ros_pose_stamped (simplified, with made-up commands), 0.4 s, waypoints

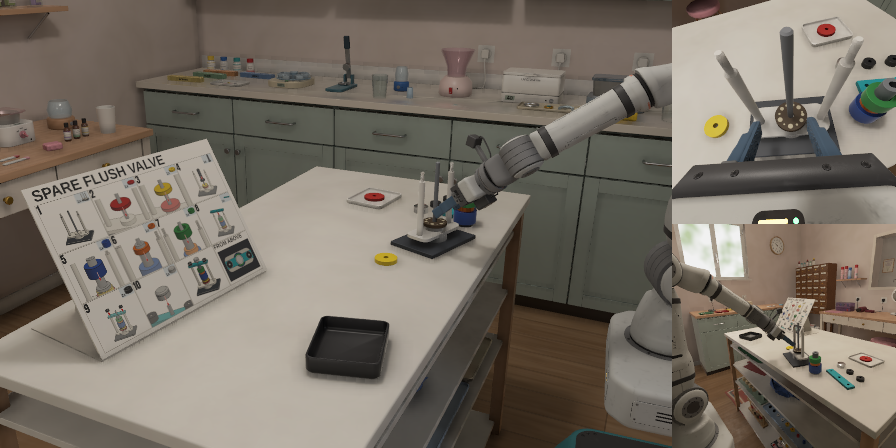R 542 15 98, 69 -29 -67, -39 -92 0, 60. Base. Camera 261 1426 597, 34 -87 -35, -93 -36 0
pose: {position: {x: 0.5418, y: 0.0154, z: 0.0983}, orientation: {x: 0.895, y: -0.181, z: 0.399, w: 0.080}}
gripper: {position: 0.0598}
base: {forward: 0.0000, left: 0.0000, turn_left: 0.000}

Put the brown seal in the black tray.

pose: {position: {x: 0.5576, y: -0.0036, z: 0.0763}, orientation: {x: 0.895, y: -0.182, z: 0.399, w: 0.082}}
